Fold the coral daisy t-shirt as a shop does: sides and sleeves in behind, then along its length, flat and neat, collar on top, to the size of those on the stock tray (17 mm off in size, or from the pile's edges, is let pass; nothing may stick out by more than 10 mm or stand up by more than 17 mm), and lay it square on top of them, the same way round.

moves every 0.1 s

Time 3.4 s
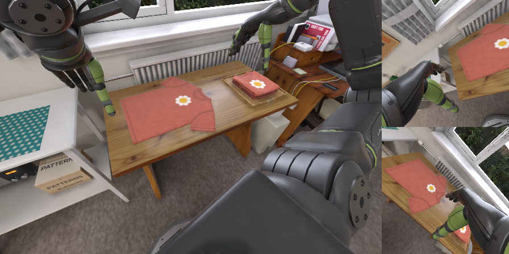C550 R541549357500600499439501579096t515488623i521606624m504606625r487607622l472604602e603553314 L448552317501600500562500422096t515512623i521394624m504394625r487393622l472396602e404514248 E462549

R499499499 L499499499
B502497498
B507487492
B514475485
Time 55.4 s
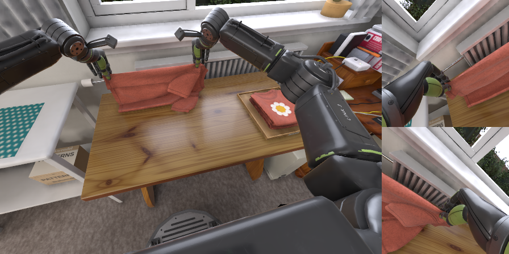C552 R503583402497599513476487596000t516537625i522550626m504547625r487547622l472549610e570554325 L415583380497599512525513404000t516460625i522447626m503453626r487453622l473451610e394540279 E486552

R499496505 L499496505
L499497502501500501500
R500499500
hold
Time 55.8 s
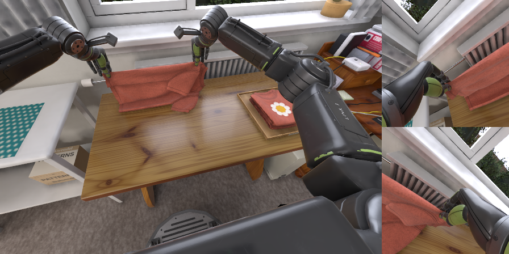C552 R502582404497599513476486596000t516537625i522550626m504547625r487547622l472549610e569553325 L414582382496599513524514404000t516460625i522447626m503453626r487453622l473451610e395540280 E486552

hold
hold
hold
hold
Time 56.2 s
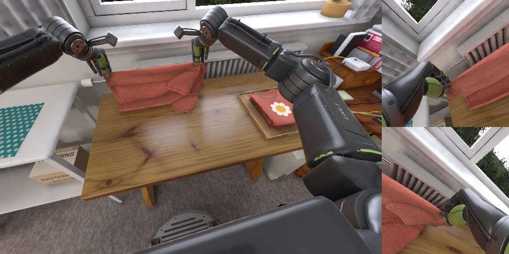C552 R502582404497599513476486596000t516537625i522550626m504547625r487547622l472549610e569553325 L414582382496599513524514404000t516460625i522447626m503453626r487453622l473451610e395540280 E486552

hold
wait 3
R500500501501500501500 L500500501501500500500
R500501503502500501500 L499502503502500500500
R500503504503500501500 L499503504502500500500
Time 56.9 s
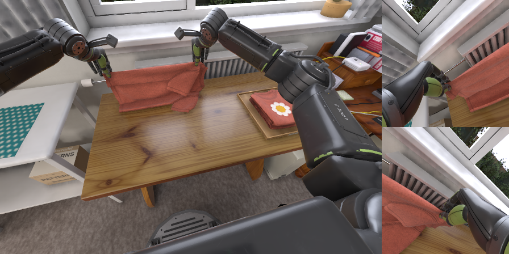C552 R502583405496599515476484596000t517537625i522550626m504547625r487547622l472549610e569554325 L414583383496599515524516404000t516460625i522447626m503453626r487453622l473451610e395541280 E486552

R499503505503499500500 L499503505503500501500
R499503506503500500500 L498504506504500501500
R498503506503500501500 L498504506504500501500
R499504506504500501500 L498504505503500501500
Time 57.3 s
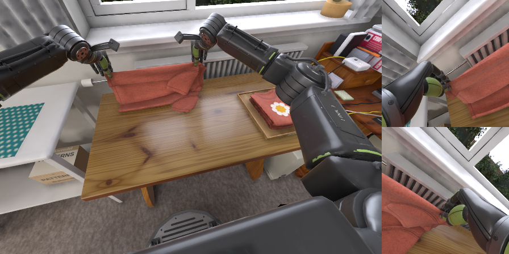C552 R501585408495598520476480595000t517537625i522550626m503547625r487547622l472549610e568556325 L413585386495598520524521405000t516460625i522447626m503453626r487453622l473451610e395543280 E486552

R500504506504500501500 L498503505503500501500
R500503504 L498503504503500500500e502501502
R500502502502500500500 L499502503502500501500
R501501498502500500500 L500501498502500501500
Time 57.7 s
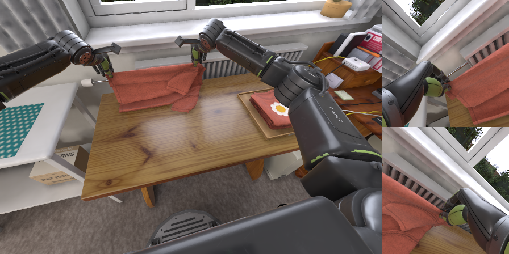C552 R501587410494597523476476594000t517537625i522550626m503547625r487547622l472549610e568557325 L413587388494597523524524406000t516460625i522447626m503453626r487453622l473451610e396544281 E486552

R502500493502500501500 L501500492502500500500
R502500489502500501500 L501500489502500500500
R503501487502500500500 L503501488502500501500
R504503487502500500500 L503503487502500501500
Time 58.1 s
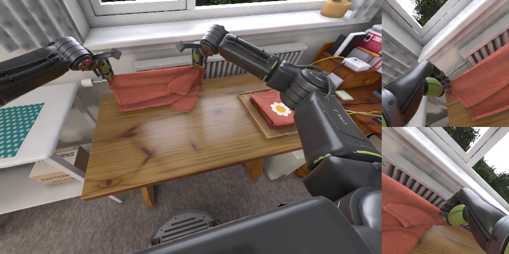C552 R502588406493596526476473593000t517537625i522550626m503547625r487547622l472549610e572559324 L414588384493596526523527407000t516460625i522447626m503453626r487453622l473451610e392544278 E486552

R503504487502500500500 L503504486502500500500
R503505486502500500500e512501496 L502505485502499500500
R504505485502500501500e514501495 L503505485502500501500
R504505485502500501500e512505495 L503506485503500501500
